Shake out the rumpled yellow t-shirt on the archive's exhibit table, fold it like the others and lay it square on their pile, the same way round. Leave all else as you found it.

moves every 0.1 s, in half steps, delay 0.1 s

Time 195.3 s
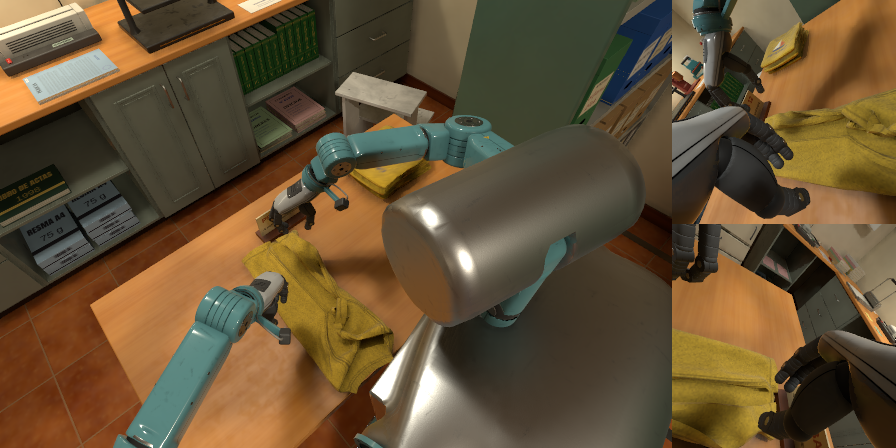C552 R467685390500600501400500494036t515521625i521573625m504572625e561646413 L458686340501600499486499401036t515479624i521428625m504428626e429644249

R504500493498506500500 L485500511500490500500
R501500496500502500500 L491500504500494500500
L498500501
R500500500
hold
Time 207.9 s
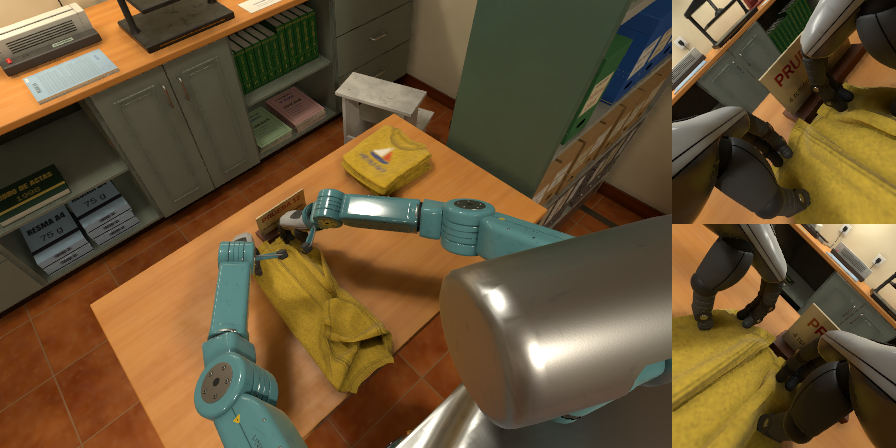C552 R463714397495600495421499562037t515521624i521573625m504573625e553655364 L438714384506600503541500409037t515479625i521427625m504427625e456652290

Rt500504500i500495500m500496500 L501508494t500495500i500506500m500505500
R505508497t500504500i500495500m500496501 L501508494t500495500i500507500m500505500
R505508497t500505500i500495500m500496501 L501508494t500495500i500507500m500505500
R507508498i500495500m500496501 L501510494t500494499i500507499m500505500
Rt500505500i500495500m500495500 L501510494t500494499i500507499m500505500
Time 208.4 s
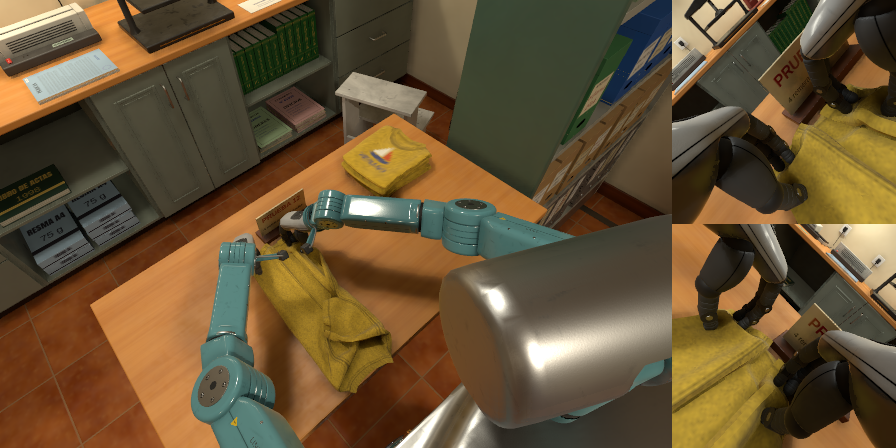C552 R463714397495600495421499562025t515527625i521567626m504567625e555656365 L439714383506600503541500409024t515473625i521435626m504434625e454653288

R507510498t500505500i500494500m500495500 L501508494i500507499m500505500
Rt500505500i500494500m500495500 L499508494t500496500i500505500m500504500
R505510497t500505500i500494500m500496501 L499508494t500497500i500505500m500504500
R505510497t500506499i500493499m500496500 L499510494t500496500i500505500m500504500
R507510498t500506499i500492499m500495500 L501510494t500496500i500506500m500504501
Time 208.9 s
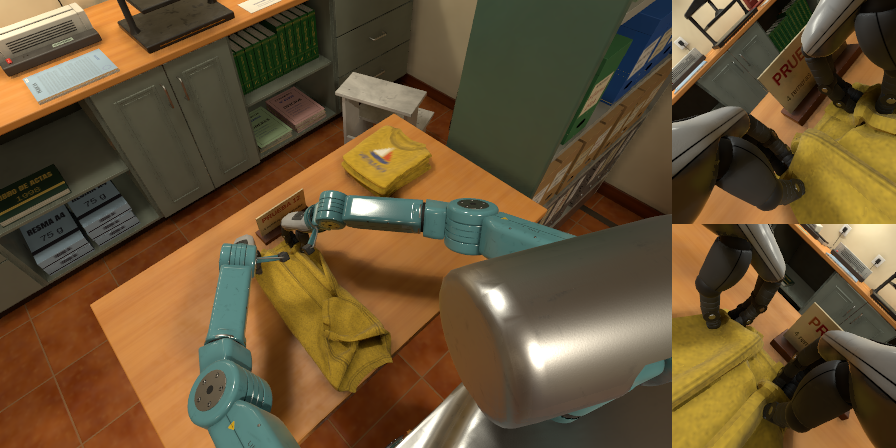C552 R464714396495600495421499562012t515533625i521560626m504560625e556656365 L439714382507600503541500409011t515468624i521443626m504441625e453653287

R507510498t500507499i500492499m500495500 Lt500495500i500506500m500504501
R507510498m500495500 L499510494t500495500i500507499m500505500
R505510497t500506500i500499499m500495500 L500510492t500494500i499508499m500506500
R507510498t500501499m500495500 Lt500493499i499508498m500506499
R507510498t500501499m500495500 L499510494t500498499i499503499m500506500
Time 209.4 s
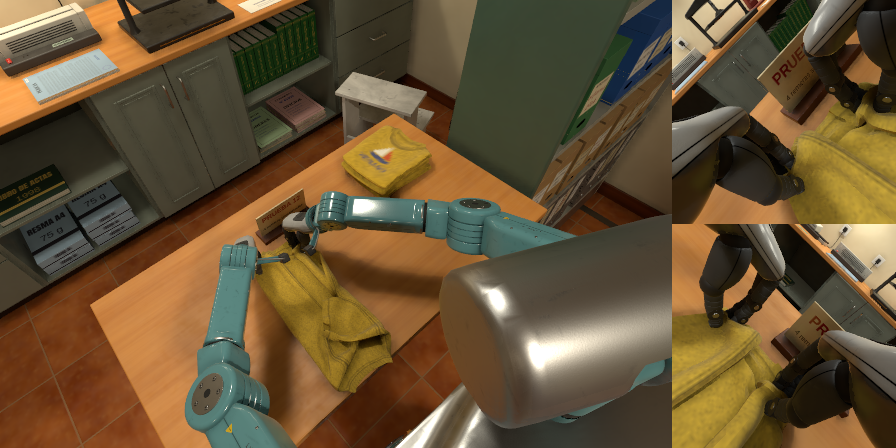C552 R465714395495600495421499562005t515536625i522556626m504555626e557657366 L439714381507600504541501409005t515466625i522447627m504446626e452654286

R507510498t501508498i499494499m500498499 L502510492m500506499
R505510497t502520493i499487496m500496497 Lm500506499
R505510497t503530487i498481492m501493495 L501510494t501484496i499509497m500503498
Rt503531485i498480490m501491495 Lt503473491i498516494m500506496
L499510496t504464485i498521490m501509494
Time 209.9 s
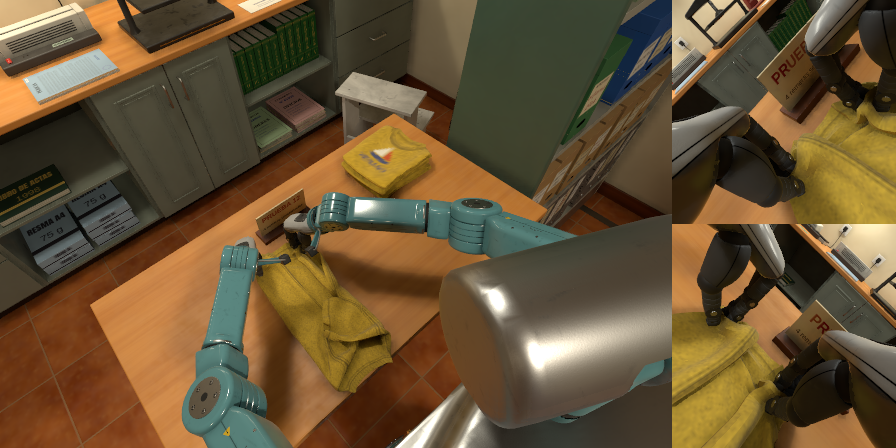C552 R466714395495600495421499562001t515538624i520554625m504554624e558657366 L440714381507600503541500409002t515467625i521450625m504450626e452654285

Rt504530486 Li496521489
Lt503465485i494520490
Ri498481491
hold
Li497522489
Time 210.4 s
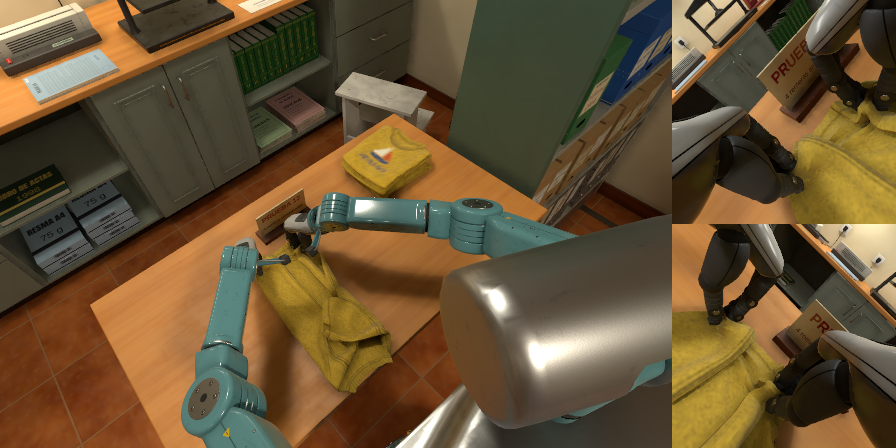C552 R466714395495600495421499562001t515538624i520554625m505554624e558657366 L440714380507600503541500409000t515465625i522450626m505450625e452654285

hold
Li497522489
R502504499 L500506498
R502498499 L501500494
R505488497 L504490491
R508476494 L508478485
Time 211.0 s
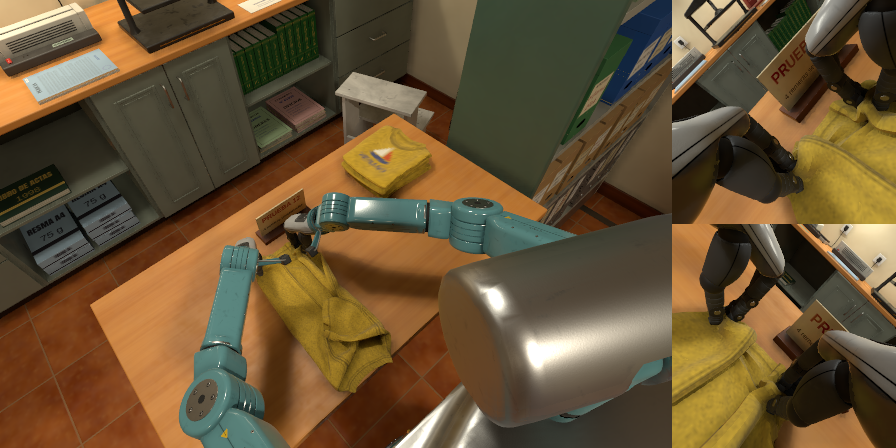C552 R466713394496600494421500562001t514538624i519554625m505554624e559657367 L440713379507600503541500409000t515465625i521450626m505450625e450654284

R511466488 L512464482500502502500
R510460484502500500500 L515458481
R512460482 L517458479502500500500
R515464479501500502500 L520458478504500501500
R517466479503500503500 L520460476504500501500
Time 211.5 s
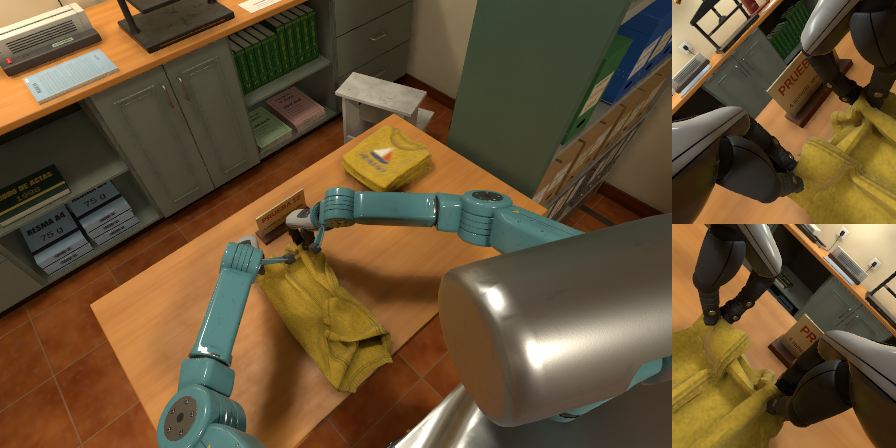C552 R469703390494600496422498562001t514538624i518554625m505554624e564656371 L444703374505600504541502409000t515465625i521450626m505450625e444653277

R518468478503500505500 L520462476504500501500
R516468475 L519466472504500501500
R518470476501500502500 L522468468503500503500
R516472475503500503500 L522470466503500503500e480490473
R518476476 L524472469504502501500
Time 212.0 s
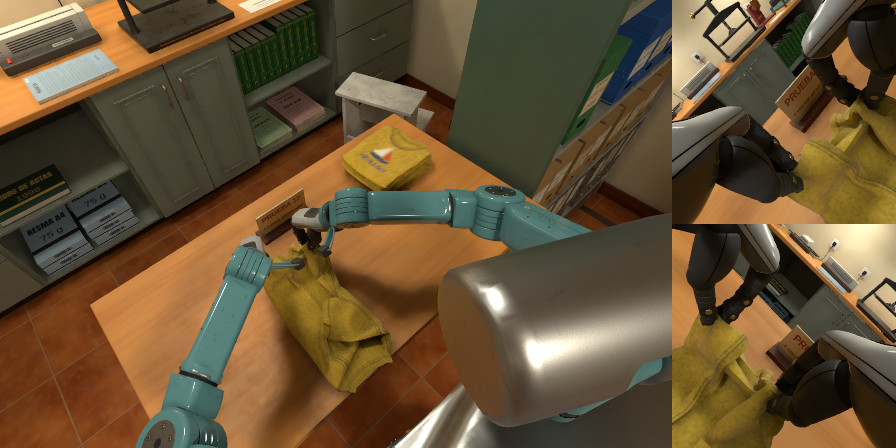C552 R474695384491600499422494562001t514538624i518554625m505554624e571656373 L450694367503600508541506409000t515465625i521450626m505450625e439651270

R518480478501500502500 L523476473
R515484479e517494508 L520482478502500500500
R512490484 L514488485
R506494491500500500500 L509494488
hold
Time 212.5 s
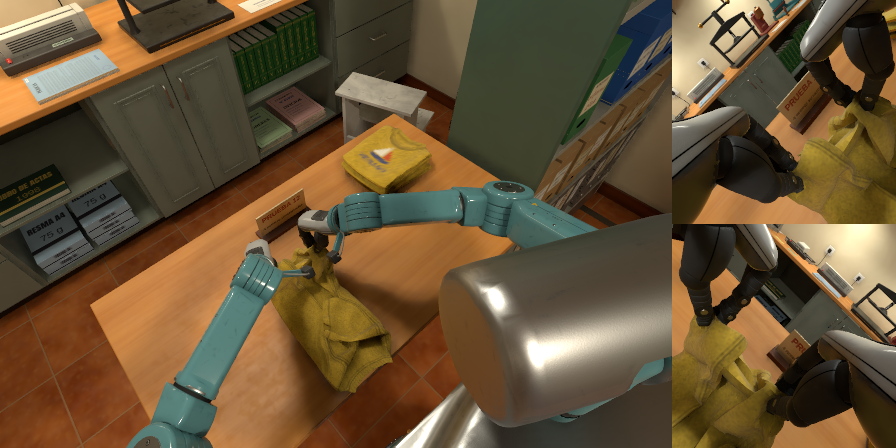C552 R477691379489599500422492562001t514538624i518554625m505554624e574655375 L454689361503599510540508409000t515465625i521450626m505450625e436651266

L500500498
hold
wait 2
B494500500
B481500500
B465500500
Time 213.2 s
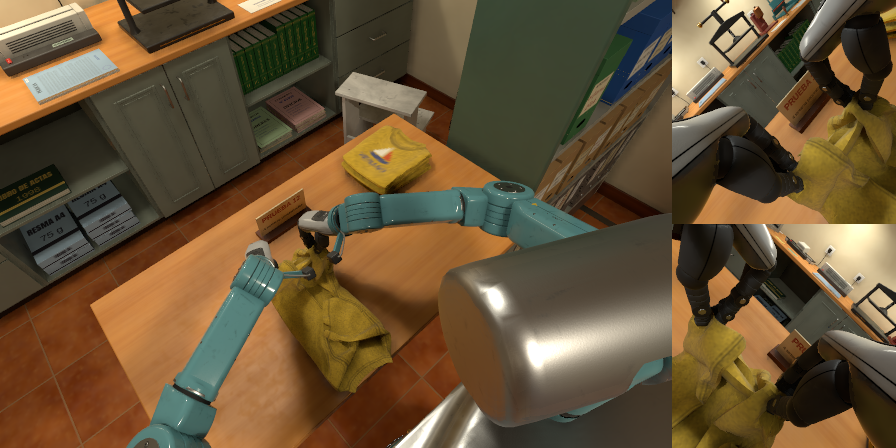C552 R478692379490599499422492562001t514538624i518554625m505554624e576655372 L455690361503599510540508409000t515465625i521450626m505450625e438651263

B454500500
B451500499
B457500499
R500502502 L500502502 B469500500
B486500500
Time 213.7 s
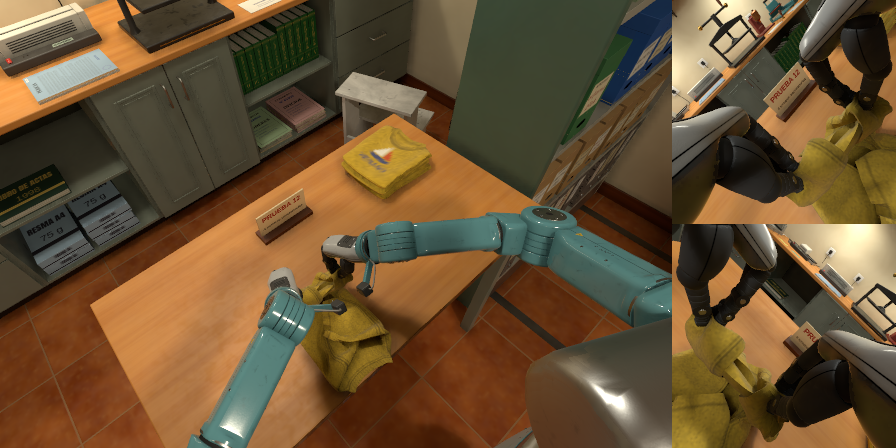C552 R493691360489599500422492562001t514538624i518554625m505554624e590655354 L470689342503599510540508409000t515465625i521450626m505450625e452651245

hold
hold
hold
hold
hold
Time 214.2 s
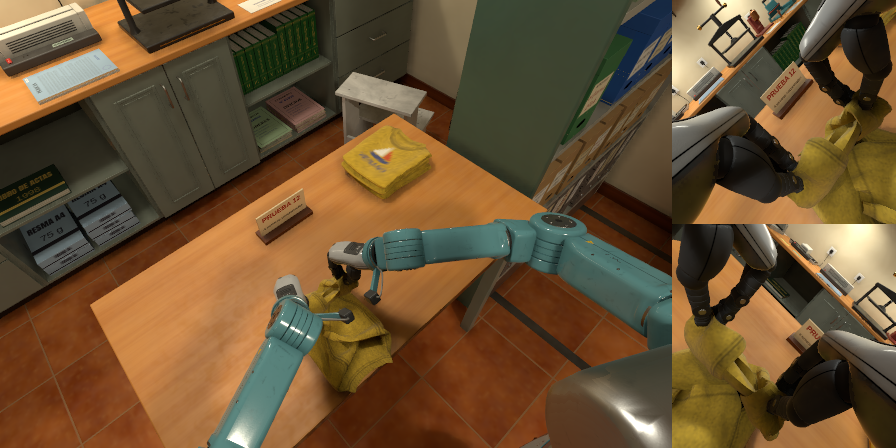C552 R494691359490599500422492562001t514538624i518554625m505554624e590655354 L471689341503599510540508409000t515465625i521450626m505450625e453651245

hold
hold
R503500497 L503502497
R506504493 L506504491
R511510490 L510510484
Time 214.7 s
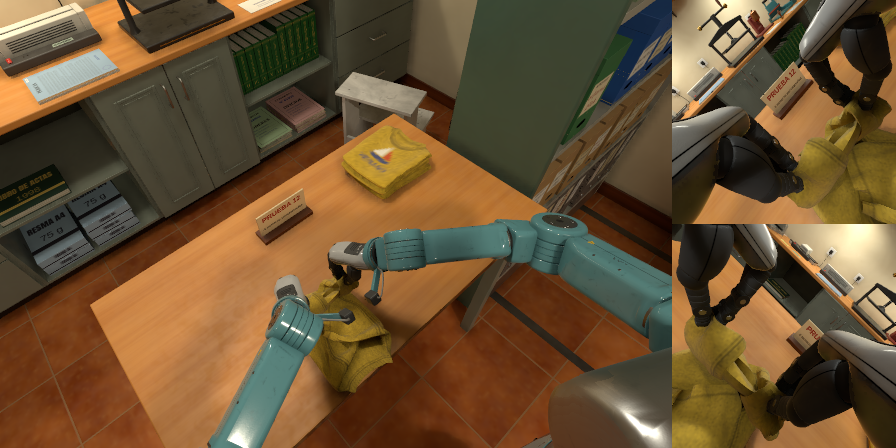C552 R494691358490599500422492562001t514538624i518554625m505554624e591656354 L471689340503599510540508409000t515465625i521450626m505450625e453651244

R514512485 L513512479502500500500
R517516481501500502500 L516516475
R518520478501498502500 L517520471
R520522478 L517524471
R520520476 L517526471502500500500
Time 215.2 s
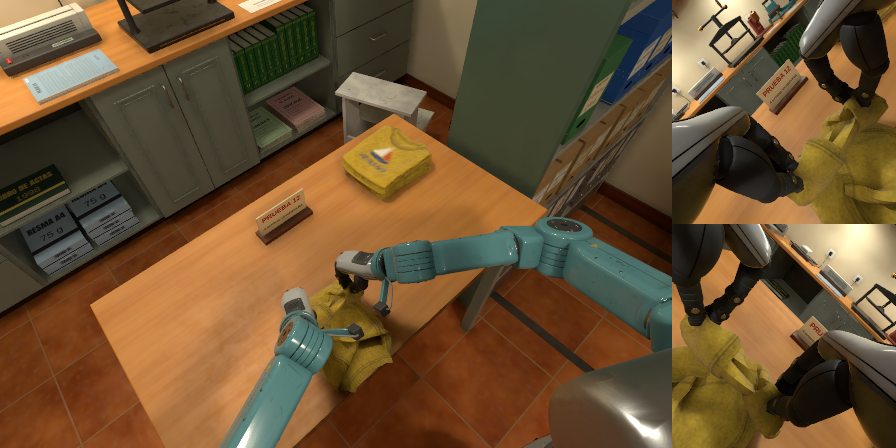C552 R498695354488599500422491562001t514538624i518554625m505554625e595659353 L475693334503599511540509409000t515465625i521450626m505450625e452655239

R520520476 L517528471
R520524478 L517530471
R519524480 L519530472
R517524479500500500500 L519532472
R515522481 L516528475
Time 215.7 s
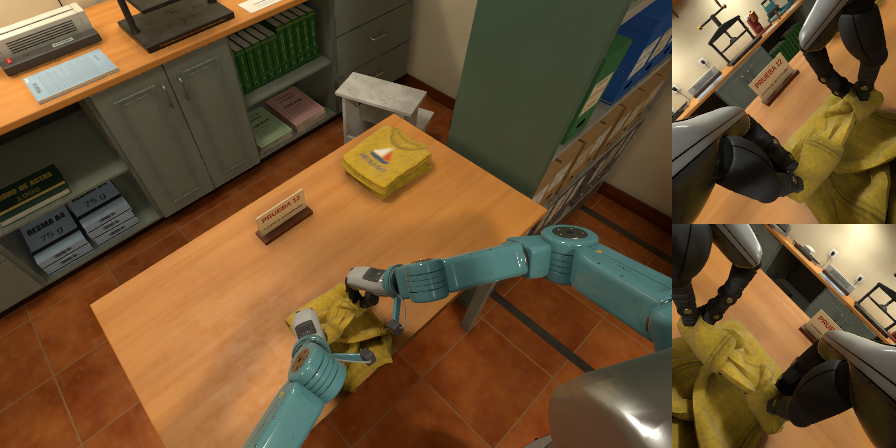C552 R503701348488599500422490561001t514538624i518554625m505554624e599663351 L480701327502599512540510409000t515465625i521450626m505450625e453660233

R514520485 L513524479
R511514488 L510518484
R508510492 L506512491
L503506497
hold
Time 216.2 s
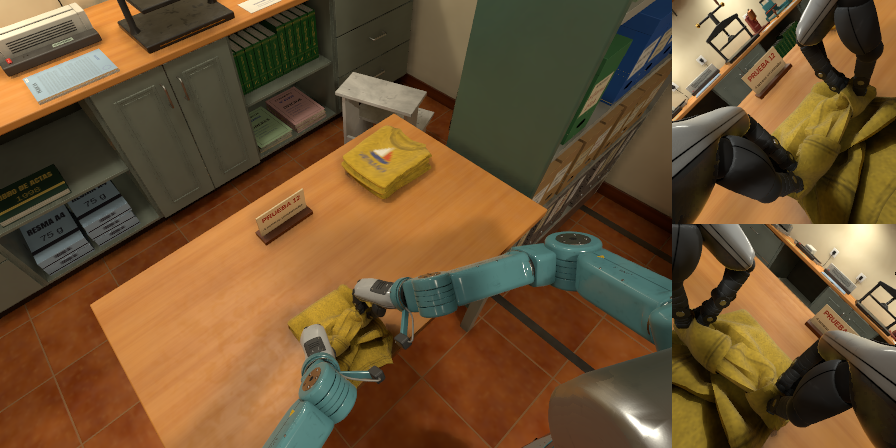C552 R506705345488599500422490561001t514538624i518554625m505554624e602666350 L483706322502599512540510409000t515464625i521450626m505450625e454662231

hold
hold
L500500500
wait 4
R497502503 L498500501497500497500
R494502509497500495500 L495502505495498497500e495490511
R491502512494502492500e484486506 L492502506491496496500e498488516
R490500514494502492500 L494504507489496495500e502492519
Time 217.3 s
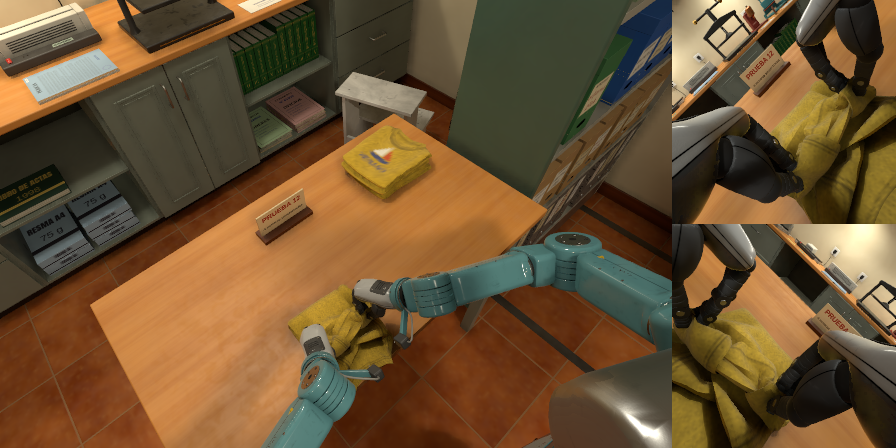C552 R505705346490600499422493562001t514538624i518554625m505554624e600664351 L482706323504599509541507409000t515465625i521450626m505450625e453661233

R491500510494502492500 L496502507491496496500
R492500508496502493500 L496502507493498496500
hold
L498500501498500500500
hold
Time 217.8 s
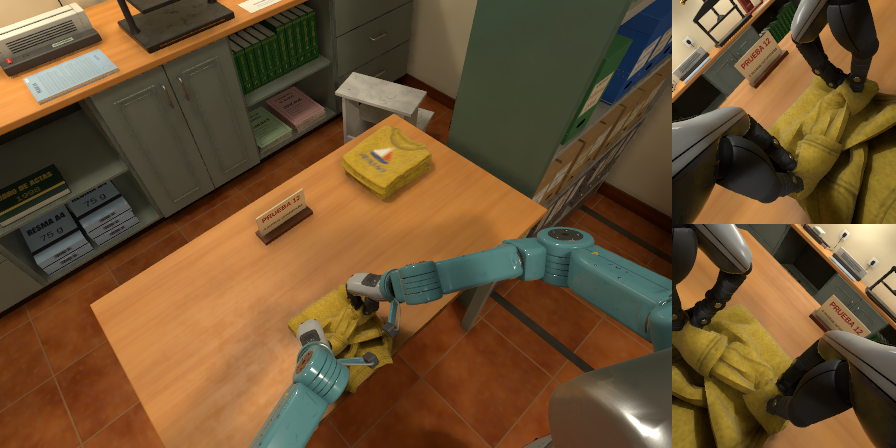C552 R503705348496600495422500563001t514538624i518554625m505554624e597663351 L481706324507600503543500410000t515465625i521450626m505450625e454660235

hold
L500500500
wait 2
R500498500498500500500 L500498502
R498498500t503521491i501488495m500498498 Lt503475490i498514494m499503498
Rt501495500i503511501m499517502 L501498502t501502499i500485503m499482502
R500498500t501469501i503533501m499531502 L501498502t500529500i501464501m499462501
